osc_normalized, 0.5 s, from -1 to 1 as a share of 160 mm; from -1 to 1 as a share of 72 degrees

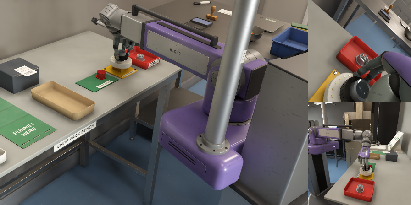R 673 -49 77, 0 0 -100, 30 -95 0, 49, tips 8 14 122, 28 78 123, 4 80 124, -8 29 65, -17 31 56. Base. Camera -555 883 776, 63 -59 -51, -63 -77 12

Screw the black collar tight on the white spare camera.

[-0.015, -0.003, 0.265, -0.004, -0.058, 0.007, -0.54, 0.037, -0.067, -0.004, -0.022, 0.098, -0.006, 0.010, 0.092, -0.006, -0.004, 0.012, 0.072, -0.012, 0.000, 0.069, 0.000, 0.000, 0.000]
